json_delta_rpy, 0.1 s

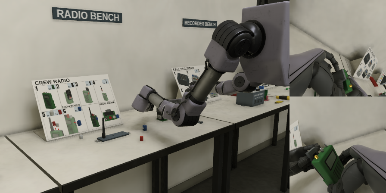R 678 104 845, -14 85 -50, 99 17 1, 54, tips 15 13 124, 24 82 125, 5 82 125, -12 43 55, -28 40 51. L 674 138 911, 13 -98 -15, -97 -15 16, 12, tips 16 -27 109, 22 -63 109, 5 -45 63, -12 -43 55, -28 -40 51. Base. Camera -640 875 1229, 88 -43 -19, -44 -90 -1

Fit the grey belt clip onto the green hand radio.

{"right": {"grip": 0.41}, "left": {"position": {"x": 0.0, "y": 0.3, "z": -2.3}, "grip": 0.00}}
